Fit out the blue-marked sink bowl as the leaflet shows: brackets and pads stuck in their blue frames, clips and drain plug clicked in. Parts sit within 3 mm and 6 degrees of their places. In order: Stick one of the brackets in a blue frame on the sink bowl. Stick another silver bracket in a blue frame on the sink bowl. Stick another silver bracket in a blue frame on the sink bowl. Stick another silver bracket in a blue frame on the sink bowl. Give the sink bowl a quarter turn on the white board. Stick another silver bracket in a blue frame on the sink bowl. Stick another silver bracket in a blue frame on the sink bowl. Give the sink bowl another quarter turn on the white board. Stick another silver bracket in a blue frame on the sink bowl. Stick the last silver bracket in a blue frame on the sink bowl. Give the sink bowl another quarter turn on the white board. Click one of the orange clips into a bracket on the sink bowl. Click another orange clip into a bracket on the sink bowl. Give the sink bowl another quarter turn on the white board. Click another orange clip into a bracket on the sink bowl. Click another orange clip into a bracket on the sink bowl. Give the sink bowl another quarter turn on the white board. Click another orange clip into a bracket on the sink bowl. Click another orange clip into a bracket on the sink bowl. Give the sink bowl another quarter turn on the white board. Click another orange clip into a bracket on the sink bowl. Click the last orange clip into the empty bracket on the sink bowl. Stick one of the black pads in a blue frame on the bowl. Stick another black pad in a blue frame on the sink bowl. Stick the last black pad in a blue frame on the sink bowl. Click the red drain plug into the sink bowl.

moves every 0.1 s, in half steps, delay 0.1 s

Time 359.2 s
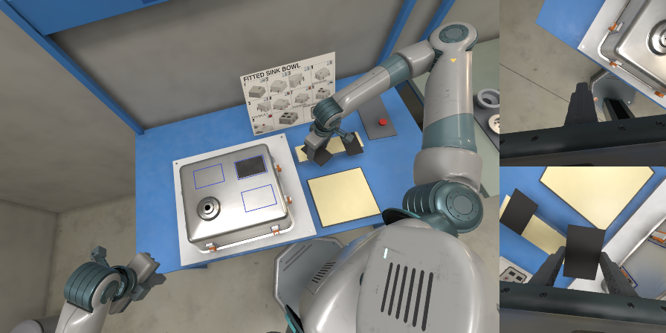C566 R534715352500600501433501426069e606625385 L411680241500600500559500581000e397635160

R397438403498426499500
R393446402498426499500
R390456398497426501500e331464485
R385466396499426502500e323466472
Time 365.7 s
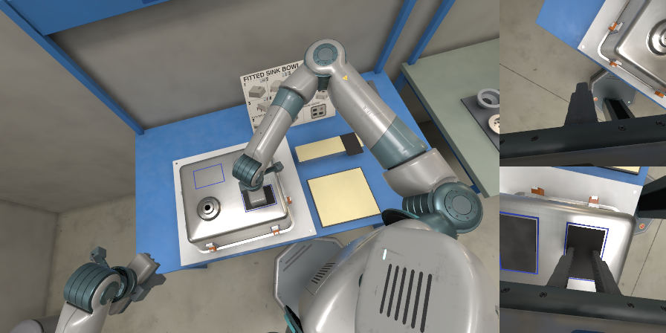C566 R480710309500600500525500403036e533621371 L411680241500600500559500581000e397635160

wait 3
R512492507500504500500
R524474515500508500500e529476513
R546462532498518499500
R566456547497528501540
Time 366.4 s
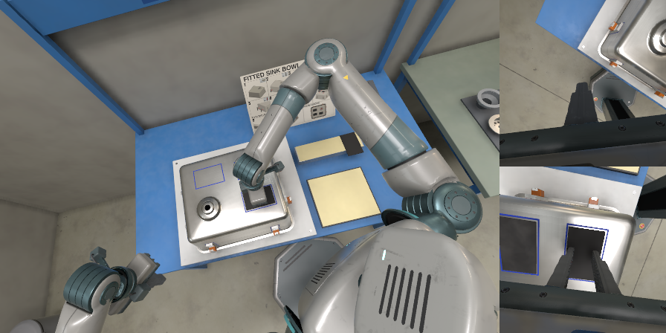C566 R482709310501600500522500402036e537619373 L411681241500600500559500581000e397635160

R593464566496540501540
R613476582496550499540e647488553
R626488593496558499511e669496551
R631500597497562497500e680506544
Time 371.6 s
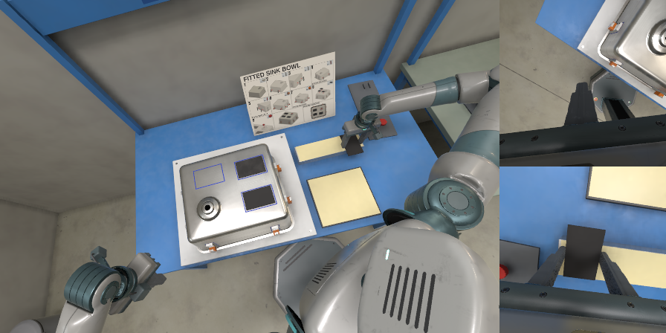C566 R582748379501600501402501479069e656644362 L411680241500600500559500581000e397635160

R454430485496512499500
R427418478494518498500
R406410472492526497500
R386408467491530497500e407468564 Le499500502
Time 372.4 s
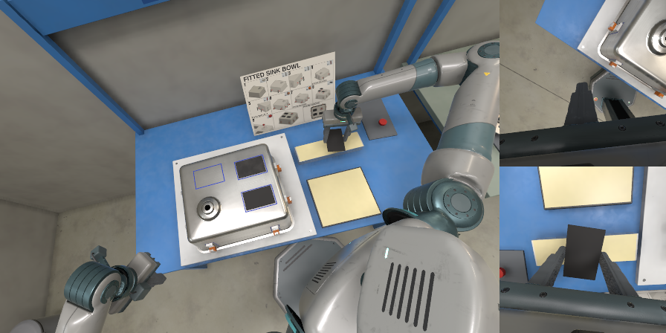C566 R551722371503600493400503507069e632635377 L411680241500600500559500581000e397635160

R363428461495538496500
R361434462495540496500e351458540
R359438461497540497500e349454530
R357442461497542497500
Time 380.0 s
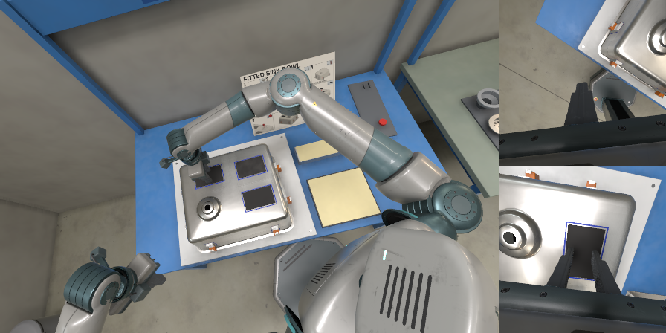C566 R431710332501600500476500597036e511623355 L411681241500600500559500581000e397635160

R579460533500498500518
R609464546498496499500e589466566
R629470555e611470576
R644478561496496499500e625470577
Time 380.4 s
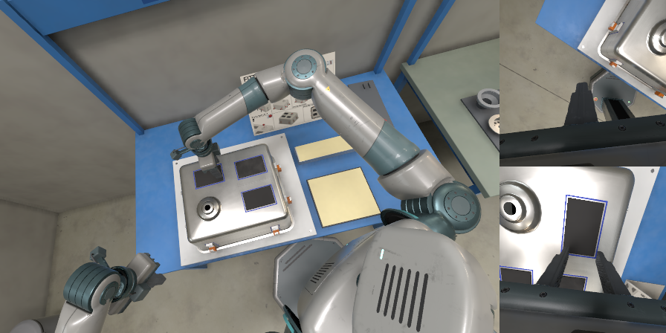C566 R446704339500600500475500597054e525617365 L411680241500600500559500581000e397635160

R653484564
R657490566497498497500
R658494564497498497500
R658498564497496497500e648500554
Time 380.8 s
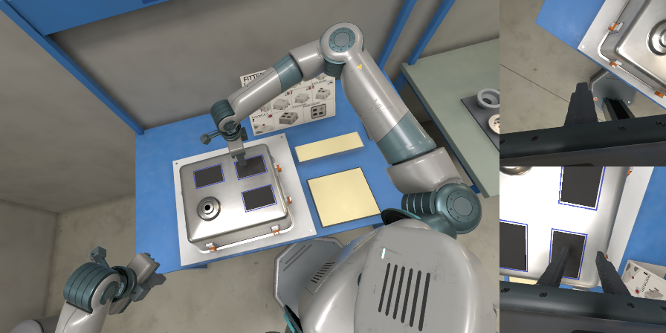C566 R470702350501600499474502596054e548614377 L411680241500600500559500581000e397635160

R660502564e654502545
R660506564e659504537
R660510564e658512528
R658514564498500499500e660518518
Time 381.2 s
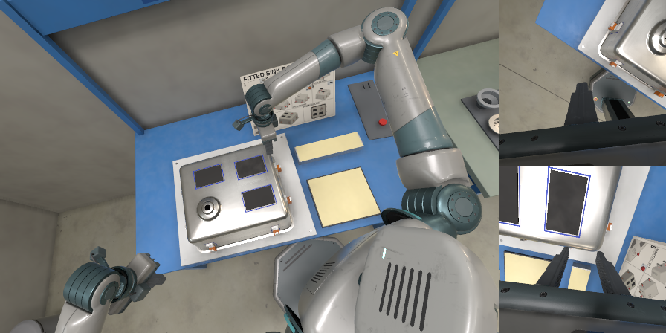C566 R495703360501600498472502596054e575614384 L411680241500600500559500581000e397635160

R658520564e659526509
R656524561e660530499
R656526561e657534489
R655530559e654536480
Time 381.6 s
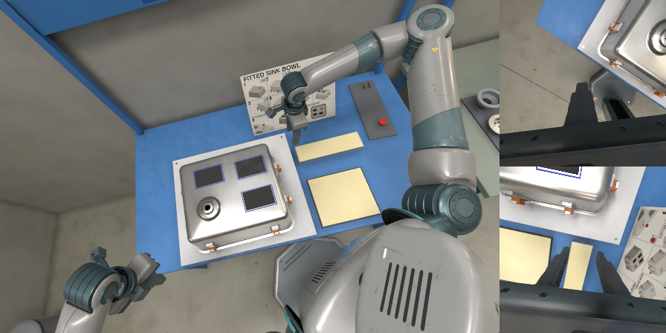C566 R524707372501600497472503596054e602618384 L411680241500600500559500581000e397635160

R655534559
R654540556501502498500
R652544555
R653548554503504499500
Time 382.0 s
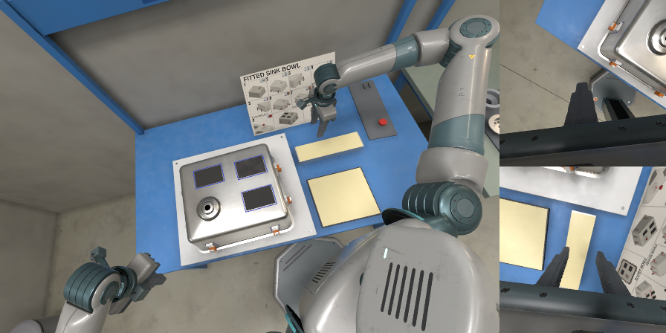C566 R545713380501600497473503596054e628626378 L411680241500600500559500581000e397635160

R651552553
R651554553503504499500
R649556552503504499500
R649558552503504499500
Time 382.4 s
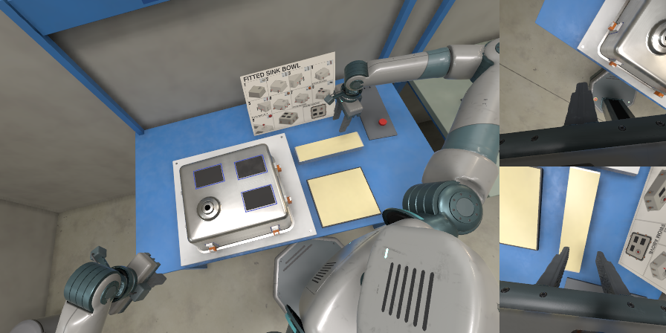C566 R570722389501600498474502597054e649635368 L411680241500600500559500581000e397635160

R648560550503504499500
R647560551504504499500
R648558550504504499500
R650556550
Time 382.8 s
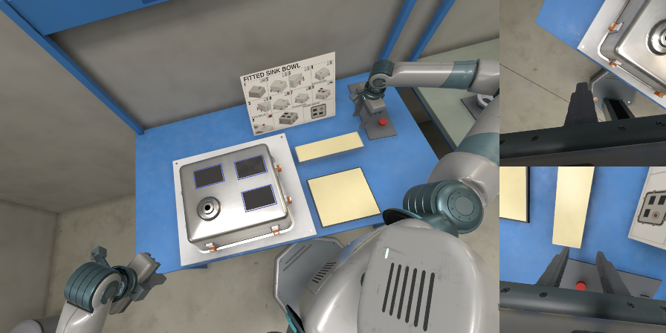C566 R596733399500600499477501597054e663642356 L411680241500600500559500581000e397635160

R649554548502504501500
R635548543
R617538536503502499500
R588526528
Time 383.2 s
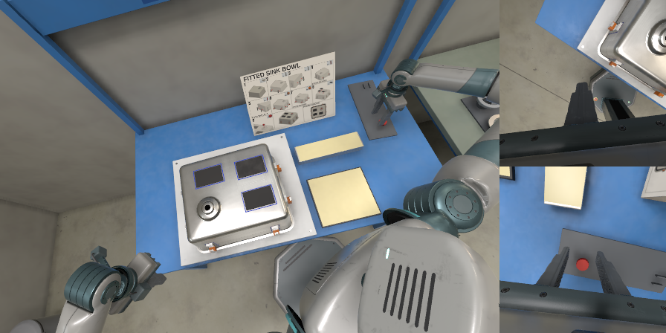C566 R616740406500600499478501598054e670644347 L411680241500600500559500581000e397635160

R563518519
R537508509
hold
R506500500
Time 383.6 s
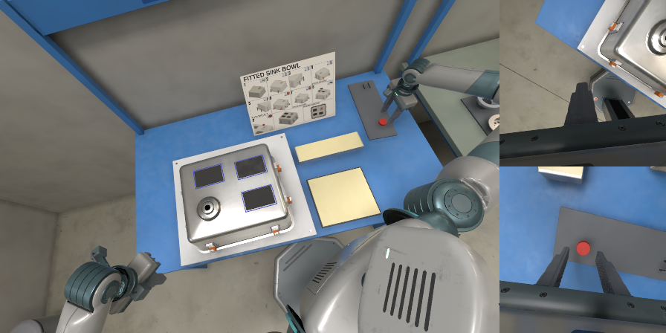C566 R624743408500600500478500598054e672644345 L411680241500600500559500581000e397635160

hold
hold
R501498498
hold
hold
R497496497
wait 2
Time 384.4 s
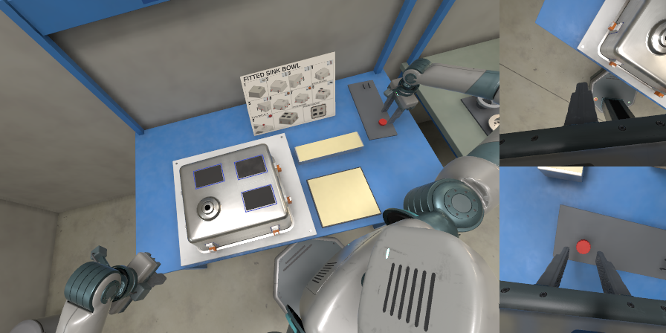C566 R624743408500600500478500598054e672644345 L411680241500600500559500581000e397635160

hold
hold
R501516498
R501536498
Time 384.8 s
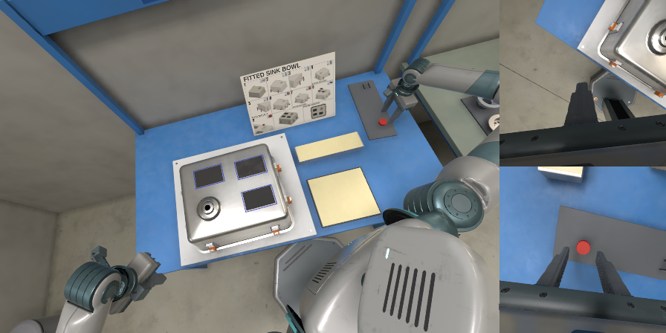C566 R624743408500600500478500598054e672644346 L411680241500600500559500581000e397635160

R501552498
R500556500
R498546499
R499532497
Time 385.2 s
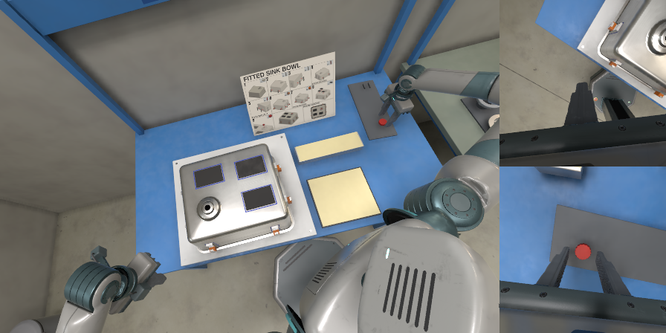C566 R624752408501600500478500598054e669644349 L411680241500600500559500581000e397635160

R501516498
R501506498501500503460
R501500498501500503460
R501498498500500500460
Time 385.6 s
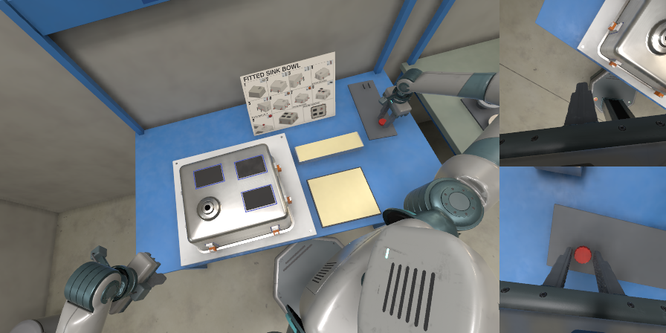C566 R624754408500600500478500598033e668644350 L411680241500600500559500581000e397635160

R501498498500500500490
R499498497500500500490
R499498497500500500490
hold
R501498498
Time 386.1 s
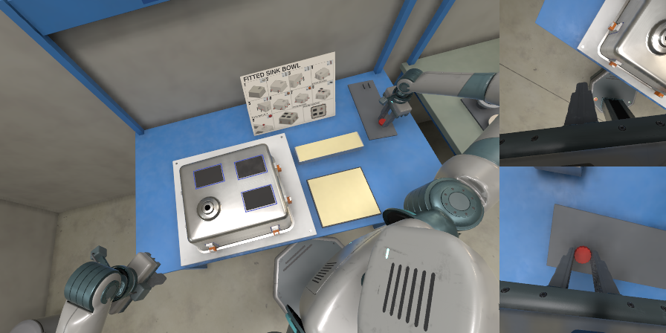C566 R624754408500600500478500598032e668644350 L411680241500600500559500581000e397635160

hold
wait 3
R497482497
R490464492500496500500
R474442484500488500500
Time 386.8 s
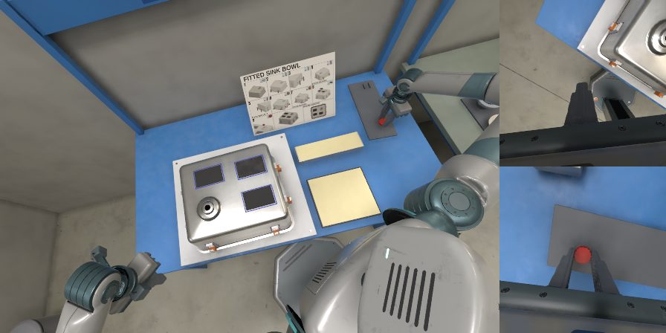C566 R623752408500600500478500597032e669644349 L411680241500600500559500581000e397635160

R455430473500478500500
R426420458498466499500
R400416447496456499500
R382418438497446497500
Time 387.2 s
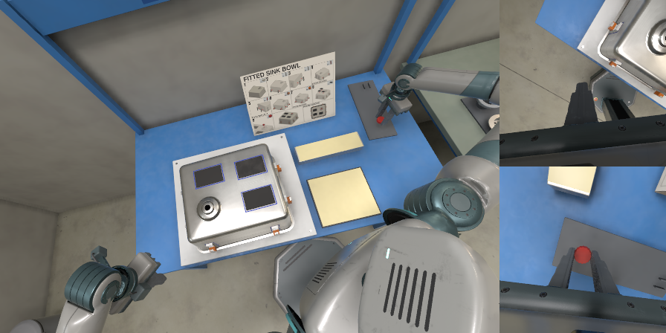C566 R610739402501600499459501591032e670643348 L412680241500600500559500581000e397635160

R372424430497442497500
R367430426496440499500
R364434423494440500500
R364440423494440500500
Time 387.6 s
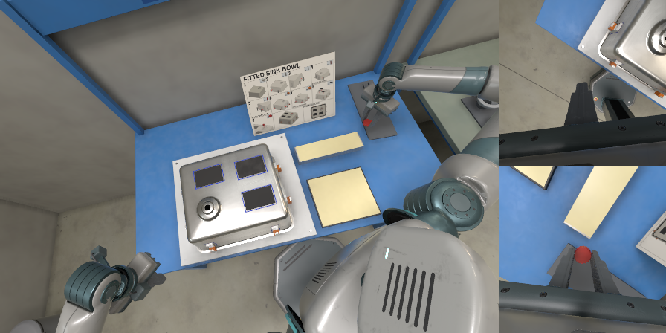C566 R589728390502600498431503572032e664642355 L411680241500600500559500581000e397635160

R363444420494440500500e414474577 Le501500503
R363446420496440501500e403470580
R361446420496440501500e387464582
R361450420496440501500e377464581
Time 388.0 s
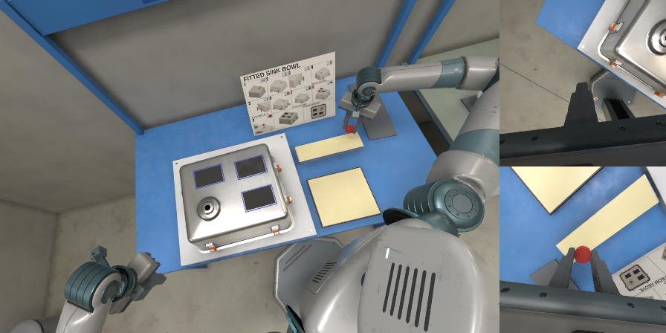C566 R566719378504600497411505545032e649637368 L411680241500600500559500581000e397635160

R362452418496440501500e363462578
R362454418497440503500e353462570
R360454417497442503500e347462564
R360456417497442503500e340460554
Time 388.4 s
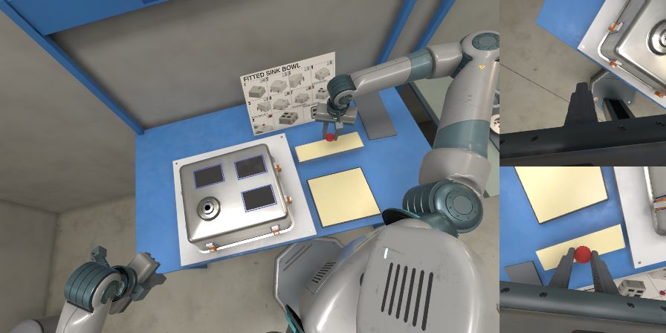C566 R546712366504600497402505517032e626631380 L411680241500600500559500581000e397635160

R361458415497440503500e327464543
R361460415497440503500e325466532
R361462413497440503500e322466520
R361464413496440505500e325466507
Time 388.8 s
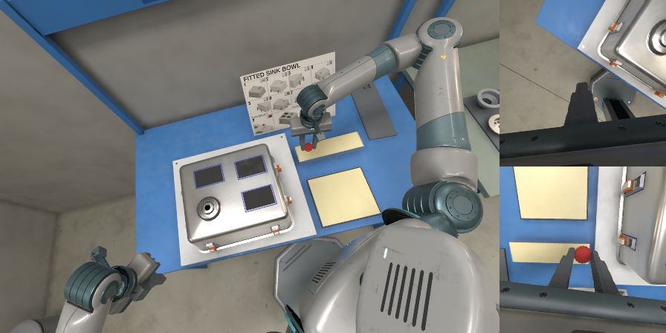C566 R520705351505600497402504479032e598625386 L411680241500600500559500581000e397635160

R361464413498440506500
R362466411498438506500
R360468411498438506500
R362472411499440504500
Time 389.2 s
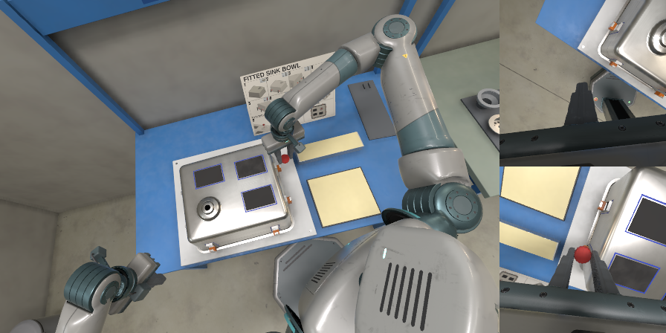C566 R497700337504600497415502447032e569620384 L411680241500600500559500581000e397635160

R362474411501440504500e338488454
R362476411500440506500e344488443
R363478410500442506500
R363480408500444506500
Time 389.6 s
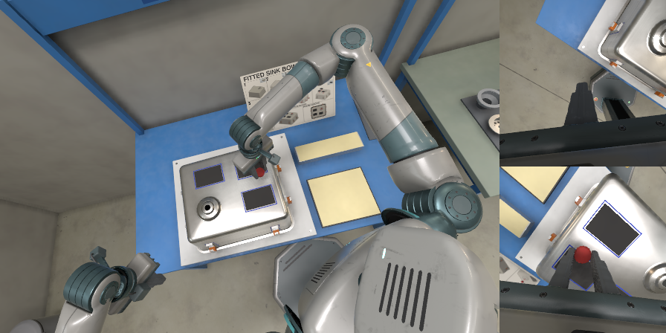C566 R476697325503600498435501424032e543618376 L411680241500600500559500581000e397635160

R363484408502446505500
R363488410502450505500e366506411
R365490410502456505500e372506402
R379494418501464504500e389508406
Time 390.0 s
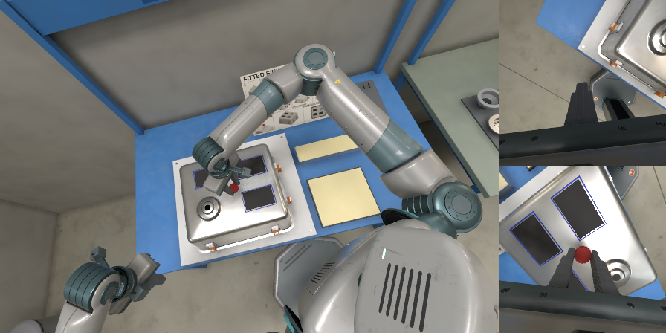C566 R451695308502600500462500408032e520619362 L411680241500600500559500581000e397635160

R398496431501474504500
R423498449501482504500
R447500464
R471500481501494503500
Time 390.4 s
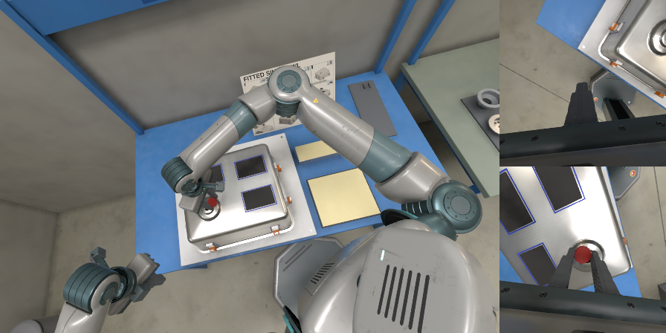C566 R439695300501600500471500404032e507620350 L411680241500600500559500581000e396635161

hold
R497498497
hold
hold
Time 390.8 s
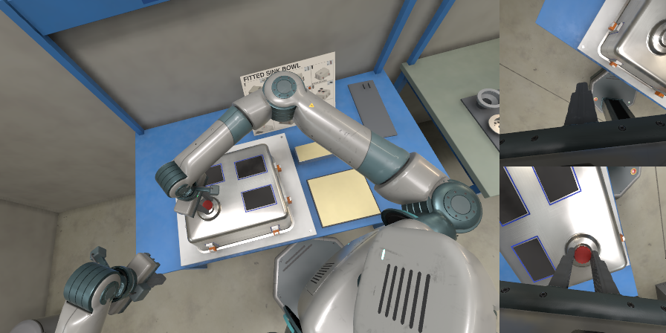C566 R437695298500600500473501404032e506621348 L411680241500600500559500581000e397635161

hold
hold
R504498501
R506498502
R508498503
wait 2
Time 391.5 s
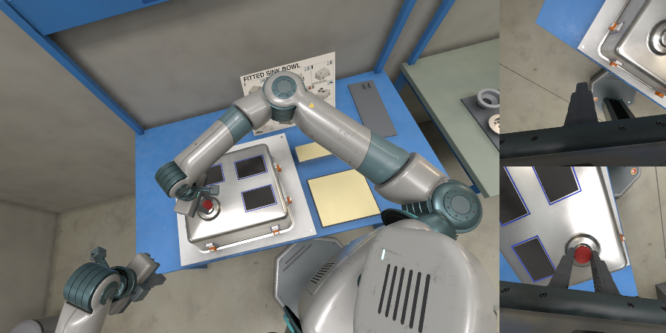C566 R437695299500600500473501404032e506621348 L411680241500600500559500581000e397635161

hold
hold
R496508501
R491518501
R485528501
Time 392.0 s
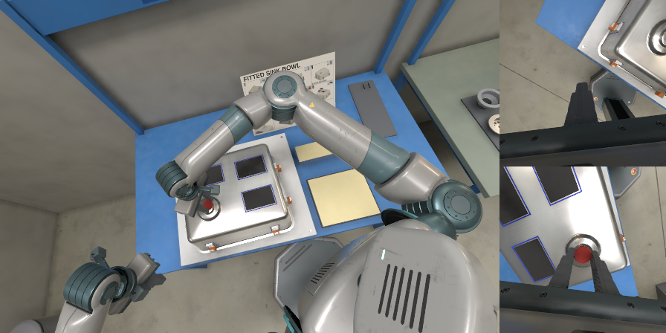C566 R436696299501600500473501404032e505622348 L411680241500600500559500581000e397635161

R482532502499502502500
R487528502
R493522502
R498512499
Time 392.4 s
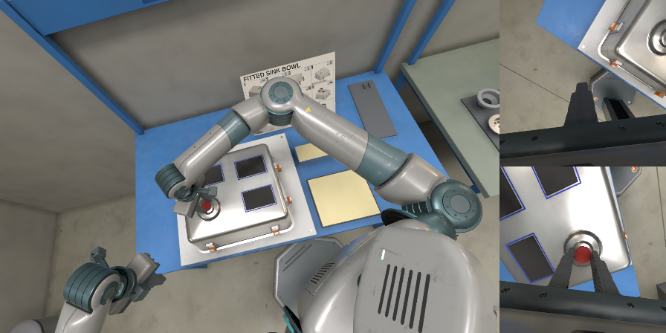C566 R434701299500600500472500404032e504625347 L411680241500600500559500581000e397635161

R502506501
R503506499
R503510499
R503512499e497508497
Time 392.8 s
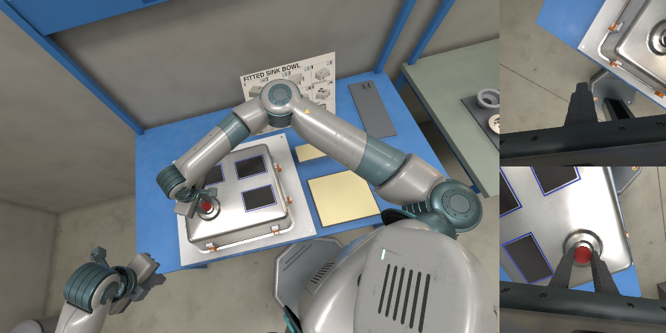C566 R433702299500600500472500404032e504626347 L411680241500600500559500581000e397635161

R504512499e497506497
R504510499e497506497
Re497504497
hold
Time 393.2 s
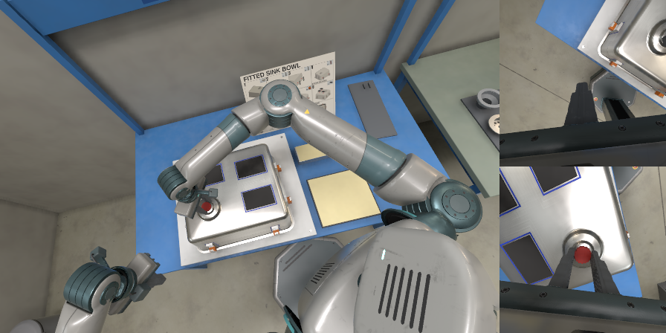C566 R433703299499600500472500404032e504626347 L411680241500600500559500581000e397635161

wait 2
R504510499
R503514499
R503518499
R503522499
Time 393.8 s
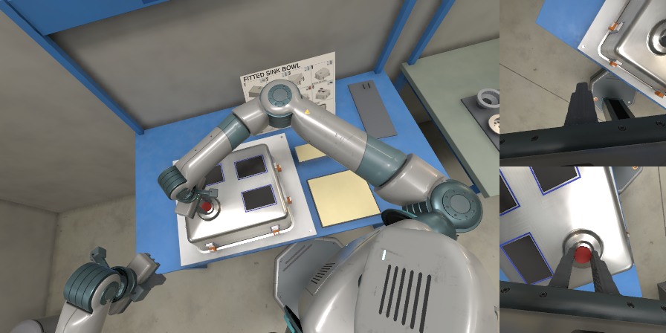C566 R433704299500600500472500404032e503626347 L411680241500600500559500581000e397635161

R503524499
R503520499
hold
hold
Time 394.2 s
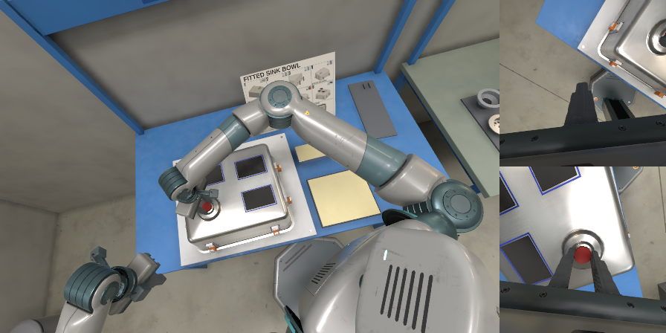C566 R433705299500600500472500404032e503627346 L411680241500600500559500581000e397635161

R504516499
R504510499
R504504499
R503500499
